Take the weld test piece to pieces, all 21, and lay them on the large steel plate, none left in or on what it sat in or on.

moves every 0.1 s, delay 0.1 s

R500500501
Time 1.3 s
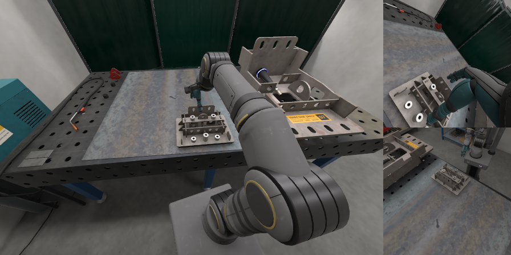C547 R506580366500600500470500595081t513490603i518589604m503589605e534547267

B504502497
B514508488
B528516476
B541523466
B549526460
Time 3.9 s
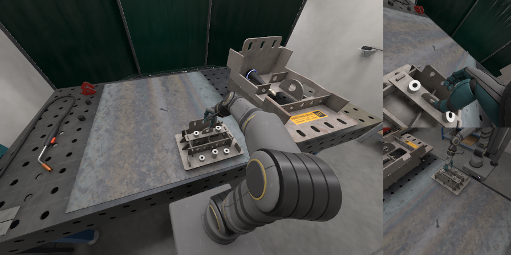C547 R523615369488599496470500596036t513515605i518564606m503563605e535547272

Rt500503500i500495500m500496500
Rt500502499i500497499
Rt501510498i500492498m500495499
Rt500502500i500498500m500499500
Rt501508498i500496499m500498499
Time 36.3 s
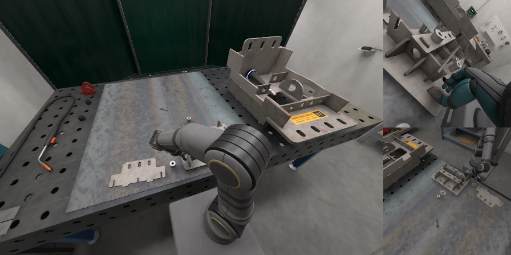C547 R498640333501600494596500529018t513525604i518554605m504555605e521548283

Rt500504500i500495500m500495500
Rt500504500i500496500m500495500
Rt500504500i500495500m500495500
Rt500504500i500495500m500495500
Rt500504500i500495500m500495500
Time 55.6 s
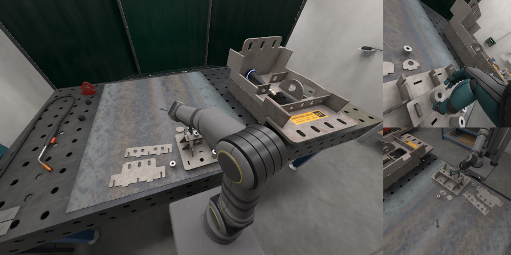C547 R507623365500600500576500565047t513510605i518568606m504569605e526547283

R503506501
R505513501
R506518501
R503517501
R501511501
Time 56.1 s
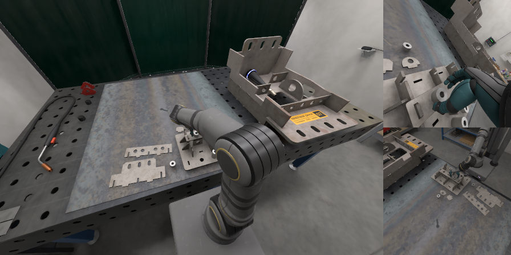C547 R508627365500600500576500565047t513510605i518568606m504569605e525547284

hold
hold
Rt500505500i500497500m500497500
Rt500510500i500492500m500491500
Rt500513500i500488500m500488500
Rt500502500i500498500m500499500
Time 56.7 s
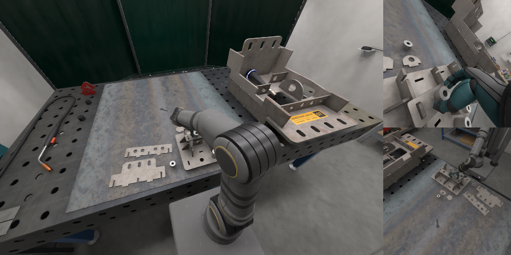C547 R508629365500600500576500565039t513514605i518565606m504566605e525547285

Rt500504499i500500499m500502499
R501500501t500506498i500499499m500502499
Rt501509498i500496499m500499499
Rt501510498i500494499m500496500
Rt501509498i500495499m500496500
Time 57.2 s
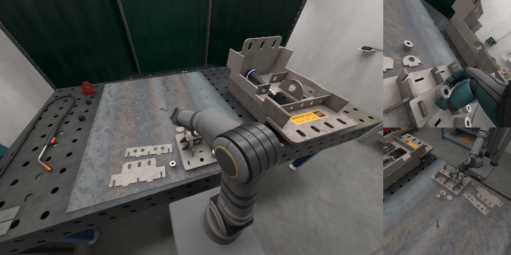C547 R508629365500600500576500565028t513520604i518559605m504562605e525547285

hold
Rt500509498i499494499m500497499
R501497501
R501493501t501510498m500498500
R501485501
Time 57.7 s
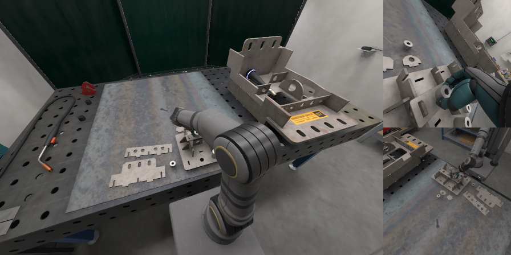C547 R508629365500600500576500565025t513521604i517558605m504558604e525547285

R502480502i500494499
R502483501
R501491501
hold
hold
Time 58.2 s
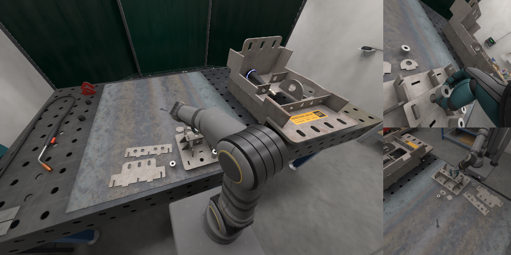C547 R509623366500600500576500565025t513522604i518559605m504559605e526547283

hold
hold
hold
R501500500
hold
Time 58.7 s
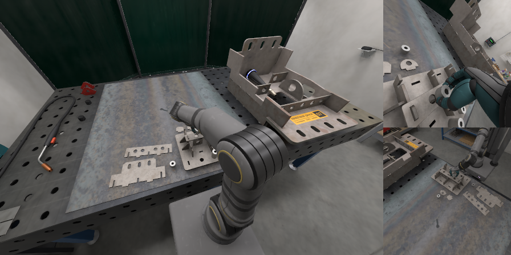C547 R509623366500600500576500565025t513522604i518559605m504559605e526547283

hold
hold
hold
hold
hold
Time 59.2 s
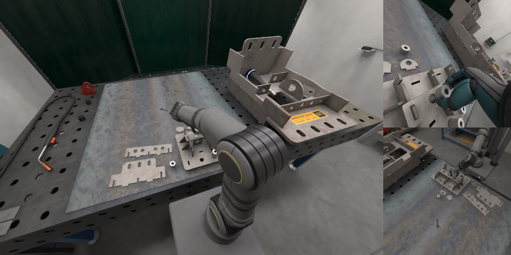C547 R509623366500600500576500565025t513522604i518559605m504559605e526547282

hold
hold
R489495502500498500500
R476490504500495500500
R455489506500490500500
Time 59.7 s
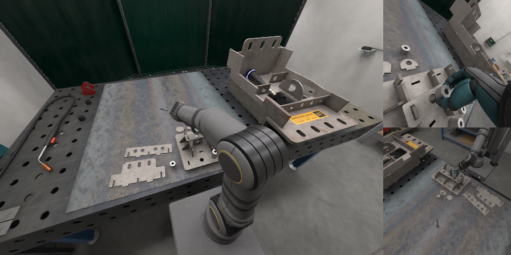C547 R508623366500600500576500565025t513522604i518559605m504559605e526547283

R440492508500485500500
R429495508500481500500
R425497508500479500500
R425499508500477500500
R425502509500477501500
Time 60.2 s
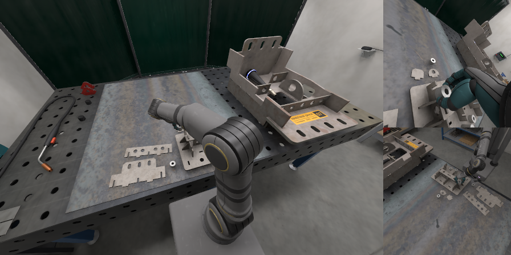C547 R479619369501600500557500582025t513522604i518559605m504559605e517550293

R427510510500476501500
R431522510500477501500
R444541508500477501500
R459556505500479501500e481521524
R477560502500482501500
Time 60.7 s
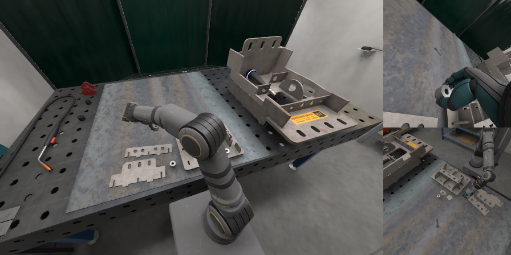C547 R451627372501600499528501596025t513522604i518559605m504559605e507557302

R490554500500486501500
R498539500
R501524500500496501500t500506499i500494499
R502511501t500502500i500498500m500499500
Rt500499500i500501500m500501500
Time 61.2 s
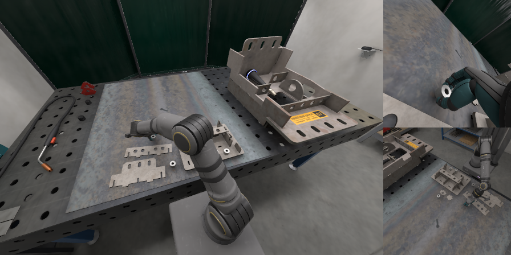C547 R444648373501600499509501600025t513522604i518559605m504559605e502563308

Rt500499500i500502500m500502500
R501500500t500499500i500502500m500503500
Rt500498500i500503500m500503500
Rt500494500i500506500m500506500
Rt500492500i500507500m500507500
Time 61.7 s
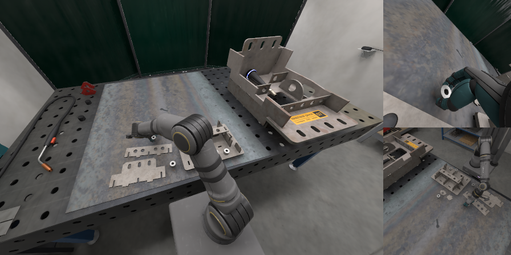C547 R444649373500600499508501600030t512519604i518561606m504562605e502564308

Rt500493500
Rt500495500
hold
hold
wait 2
R501486501
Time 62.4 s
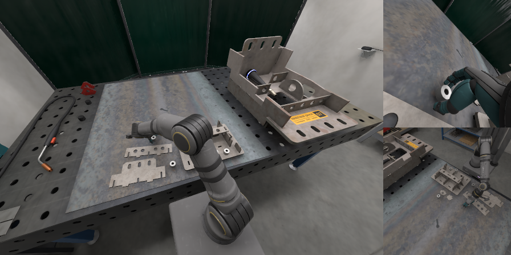C547 R444649373500600499508501600046t512510604i518568606m504569605e502564308

R502471501500499500500t500498500i500503500m500502500
R510451500501496500500t500493500i500508500m500507500
R522442499500494500500
R542448498500492500500
R560463498500491500500
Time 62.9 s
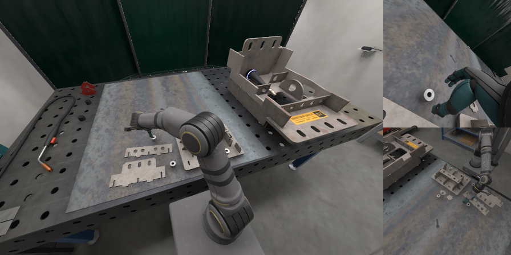C547 R451630373500600500502500600059t512504604i518575606m504575605e512555301

R572481498500490500500
R577492498499490500500
R578499498499491500500
R578501497499491500500
R579500498500490499500
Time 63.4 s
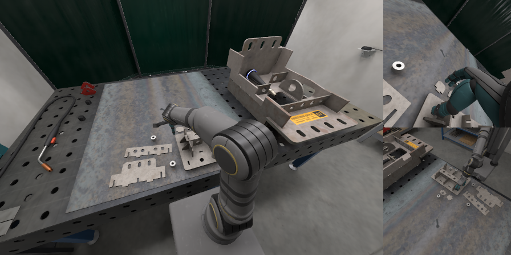C547 R481626371500600500488500599060t512503604i518576606m504575605e524548287

R578498499500490499500
R577499499500491499500
R573501497500491500500
R560505497500493500500
R544507498500495500500
